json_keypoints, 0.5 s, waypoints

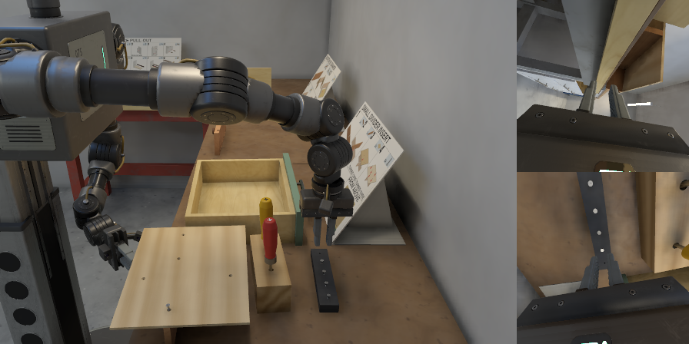R 665 -159 909, -1 0 -100, -100 -7 1, 16. L 198 -97 789, 67 -74 0, 0 0 100, 24. Base. Camera 531 -995 1469, -1 91 -42, 100 2 0
{"right": {"points": [665.4, -159.9, 1029.4, 682.7, -158.2, 909.3, 646.5, -160.8, 909.5]}, "left": {"points": [117.1, -7.8, 789.4, 198.0, -96.6, 810.7, 197.9, -96.4, 767.0]}, "base": [0.0, 0.0, 0.000]}

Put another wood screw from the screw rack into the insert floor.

{"right": {"points": [666.6, -158.6, 976.5, 684.9, -156.9, 856.6, 648.8, -159.7, 856.5]}, "left": {"points": [116.8, -8.3, 789.6, 197.6, -97.1, 810.8, 197.5, -96.9, 767.2]}}
